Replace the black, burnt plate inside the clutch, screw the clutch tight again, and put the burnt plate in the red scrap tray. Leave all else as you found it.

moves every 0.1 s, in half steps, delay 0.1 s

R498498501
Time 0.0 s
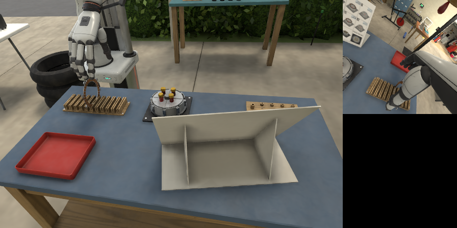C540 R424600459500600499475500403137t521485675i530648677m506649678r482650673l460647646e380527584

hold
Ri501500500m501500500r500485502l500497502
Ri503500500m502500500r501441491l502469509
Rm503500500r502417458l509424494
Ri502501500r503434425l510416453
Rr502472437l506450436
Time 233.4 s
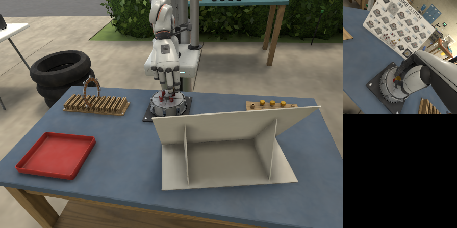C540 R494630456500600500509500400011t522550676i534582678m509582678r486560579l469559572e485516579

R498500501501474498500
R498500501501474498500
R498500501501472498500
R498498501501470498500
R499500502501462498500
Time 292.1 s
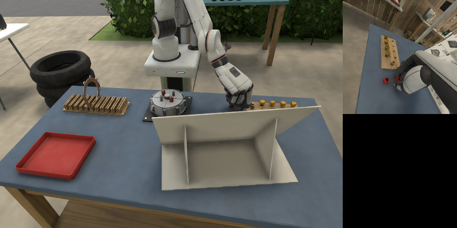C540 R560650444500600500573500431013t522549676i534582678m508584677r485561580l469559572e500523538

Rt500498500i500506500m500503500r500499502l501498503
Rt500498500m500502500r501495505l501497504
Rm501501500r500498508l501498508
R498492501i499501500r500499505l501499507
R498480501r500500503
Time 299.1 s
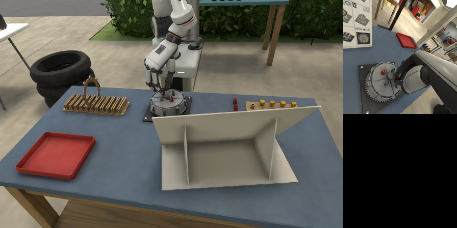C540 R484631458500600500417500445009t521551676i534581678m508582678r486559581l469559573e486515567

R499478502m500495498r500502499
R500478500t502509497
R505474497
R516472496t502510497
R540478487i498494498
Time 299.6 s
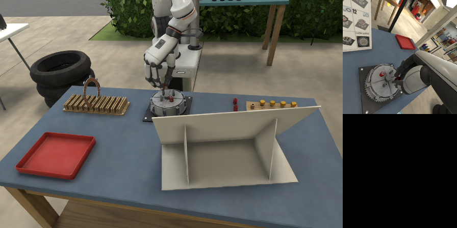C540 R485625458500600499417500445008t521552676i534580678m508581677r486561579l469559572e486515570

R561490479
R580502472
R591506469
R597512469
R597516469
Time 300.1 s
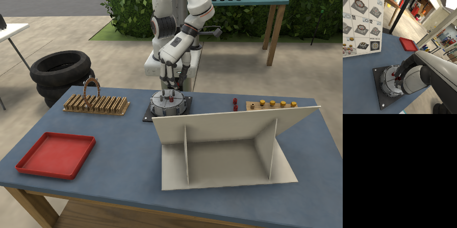C540 R503623452499600500417499445008t521552676i533581678m508581677r486561579l469559572e490516561

R593520468
R593522468
R593524468
R593524468
R593524468
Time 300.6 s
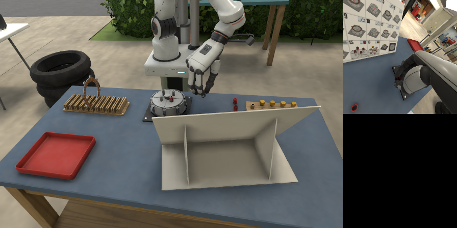C540 R529629442499600500416499445008t521552676i533581678m508581677r486561579l469559572e503522544

R593524470t503510497
R593526470
R582532473
R558544480
R531552488
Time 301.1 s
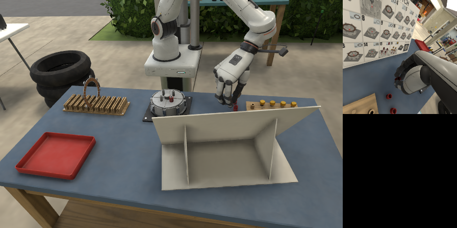C540 R554637433499600500416499445008t521552676i533581678m508581677r486561579l469559572e519534530

R512548495
R500536500
R497520503
hold
hold
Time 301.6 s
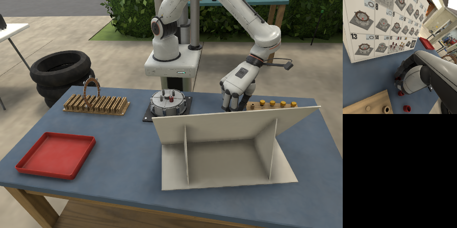C540 R559648431500600500417500445008t521552676i533581678m508581677r486561579l469559572e524539526

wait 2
R498498501
R498502501
R498504501
R499506502
R499504502
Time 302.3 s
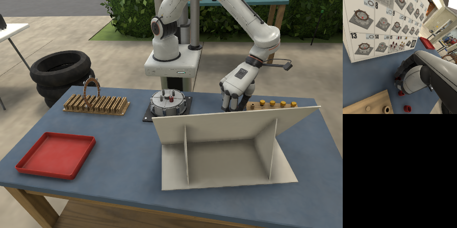C540 R558649431500600500417500445008t521552676i533581678m508581677r486561579l469559572e524539526

R499504502
R498504501
R499498502
hold
R498498501
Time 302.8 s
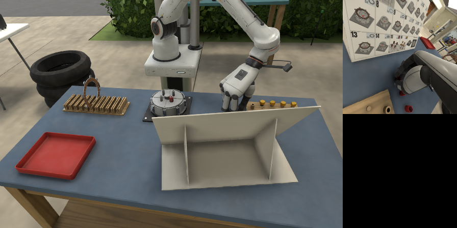C540 R559650431500600500417500445008t521552676i533581678m508581677r486561579l469559572e524539526

hold
hold
hold
Rt503509498m500495498
Rt501504499i500497499m500498499
Rt500500499i500501500m500501500
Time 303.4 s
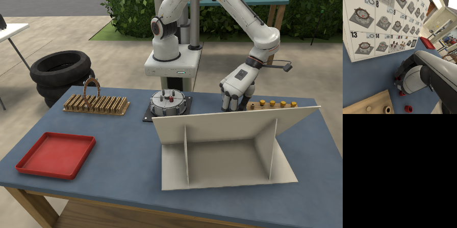C540 R559650431500600500417500445008t521551676i533580678m508581677r486561579l469559572e524539525

Rt500499500
Rt500499500i500502500m500502500
Rt500498500i500502500m500502500
Rt500497500i500503500m500504500
Ri500503500r500500501l500500501
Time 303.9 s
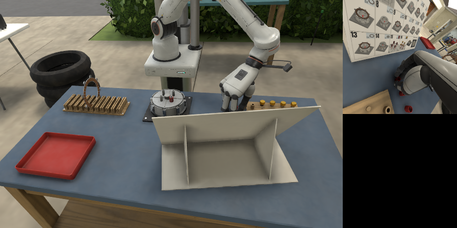C540 R559650431500600500417500445014t521549676i534583678m508584677r486561579l469559572e524539525

Ri500504500m500503500r500496504l501497504
Rt500498500r500497509l501497508
Rr500499506l500499505
R499488504t500499501m500501501r500500503l500500503
R499476504r500500503l500500502
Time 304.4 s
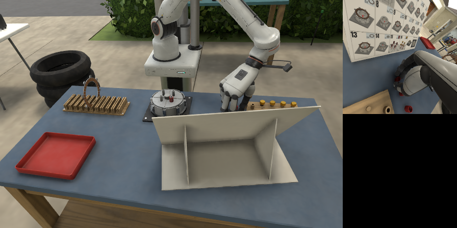C540 R559650431500600500417500445021t521545676i534588678m508587677r486558587l469556579e524539525

R498466501
R498462501t501500500r500500503l501500502
R498470501r500500503l501500502
R499486502r500500503l501500502
Rl500500502
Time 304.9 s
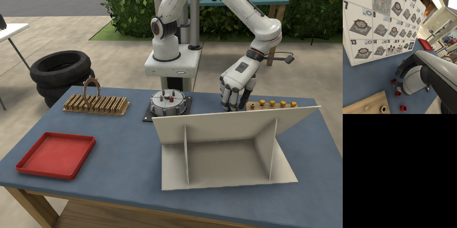C540 R558642432500600500417500445022t521545677i534588678m509588678r486557592l470556583e522537528

Rl500499502
hold
R491488503
R482474505
R462466509
R438466512
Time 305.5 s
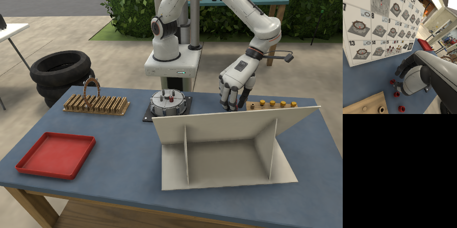C540 R557640432500600500417500445022t522545677i534588678m509588678r486558593l469555585e521536529

R418464517
R406462519
R399462522
R395460522
R397462521
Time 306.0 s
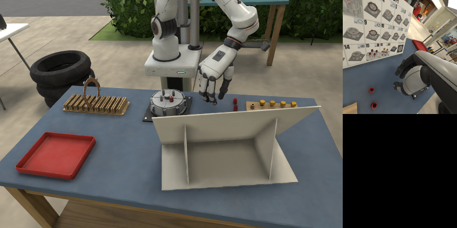C540 R535631436501600499417500444022t522545677i534588678m509588678r486558593l469555585e507525539

R395466520
R395474522
R393482522
R400490520
R413498517
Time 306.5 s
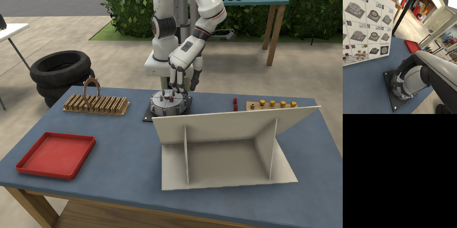C540 R504623443501600500417501444022t522545677i534588678m509588678r486558593l469555585e492517555

R437510514
R464522508
R487522502
hold
R499500502
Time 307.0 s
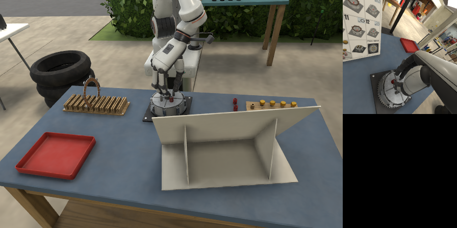C540 R493626445501600500417500445022t522545677i534588678m509588678r486558593l469555585e490517557

hold
hold
R499508502
R499522502
R499532502
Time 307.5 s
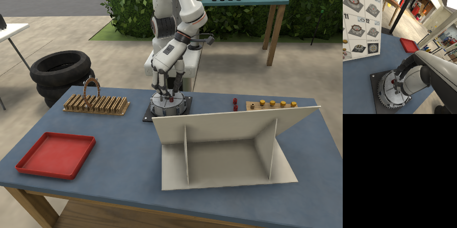C540 R493627445500600500417500445022t522545677i534588678m509588678r486558593l469555585e490517556

R499532504
R499524504
hold
hold
Rm500499500
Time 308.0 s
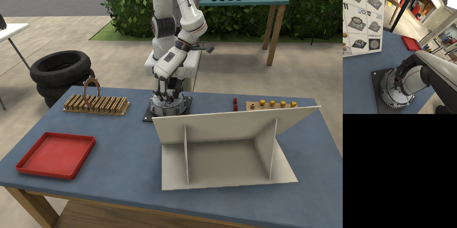C540 R493634446500600500417500445022t522545677i534588678m509588678r486558593l469555585e491518553

Rt500505500i500496500m500494500
hold
Rt500505500i500495500m500494500
Rt500504500i500495500m500494500
Rt499500500i500495500m500499499
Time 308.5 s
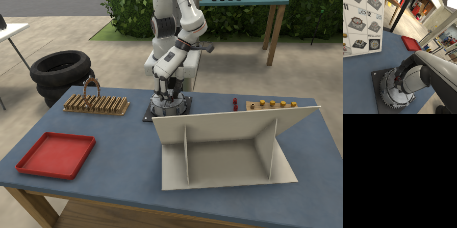C540 R493634446500600500417500445012t522550677i534583678m509582679r486558593l469555585e491518553

Rt500504498i499499499m500498498l501500499
Rt501509497i499498499m500496498r500500497l501501497
Rt502510497m500496498r500500496l501501496
Rt501508498i499497499r500500496l501501496
Rt501508498i499495498m500496498r500500496l501501496
